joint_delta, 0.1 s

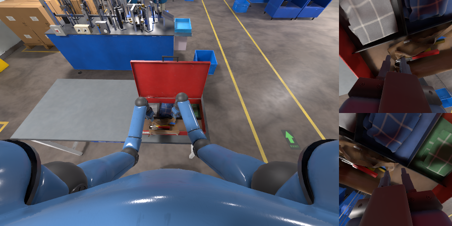R joints -16 22 78 4 -97 -19, 559 -59 896, 4 8 -100, 58 -81 -4, 33. L joints -6 15 87 6 -99 -23, 532 150 889, 4 -10 -99, -49 -87 7, 28. Torso joints 759. Base. Head 0 58. Camera 99 0 1671, 53 0 -85, 0 -100 0

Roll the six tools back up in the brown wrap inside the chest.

R494502494491506574504 L495497500495510583500 B500500500
